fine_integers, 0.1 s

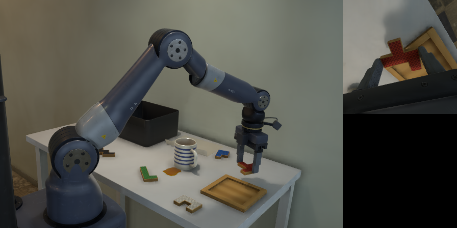R 560 -240 70, 0 0 -100, -40 -92 1, 71. Base. Camera -377 -680 534, 74 61 -29, 65 -76 5
56021,-23991,7001,30697,-6444,-41,7059,0,0,0

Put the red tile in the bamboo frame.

54780,-24426,6930,30097,-8833,-62,6784,3,8,6
